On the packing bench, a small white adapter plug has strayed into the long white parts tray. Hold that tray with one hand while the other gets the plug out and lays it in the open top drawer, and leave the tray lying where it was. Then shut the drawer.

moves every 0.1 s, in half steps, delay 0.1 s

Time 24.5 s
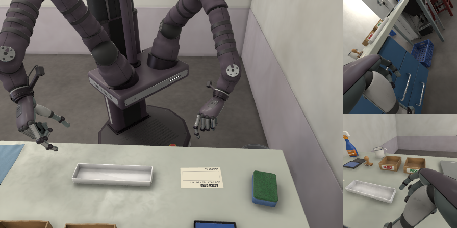C540 R414643396561579498496501400058t515491640i515592641m506535580r491532570l478531562e395554499 L536691449500598479574514566050t515504640i515413640m507465580r491468570l478468563e533574530

hold
hold
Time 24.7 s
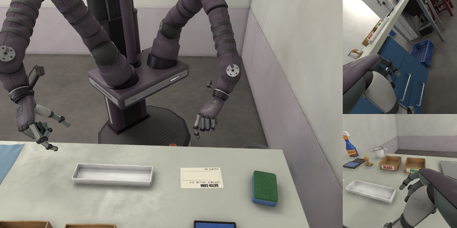C540 R414643396561579498496501400058t515491640i515592641m506535580r491532570l478531562e395554499 L536691449500598479574514566050t515504640i515413640m507465580r491468570l478468563e533574530

done
